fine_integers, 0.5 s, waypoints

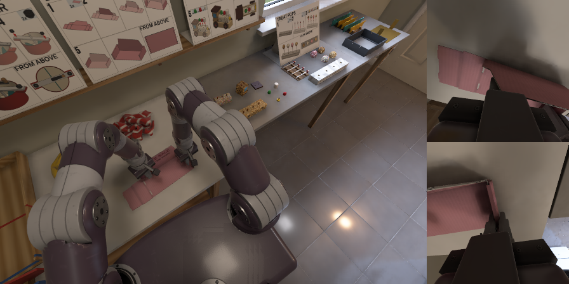R 428 -149 29, 0 0 -100, 16 -99 0, 10. L 455 44 35, 0 0 -100, 32 -95 0, 0. Base. Camera 2 -35 867, 46 -27 -84, -51 -86 0
42825,-14887,2944,-31311,-2460,32,1039,45453,4373,3476,30967,5108,34,0,0,0,0

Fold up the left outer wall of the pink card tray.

42747,-14920,2472,-31307,-2489,39,695,39305,8518,3273,30972,5106,21,0,1,11,4
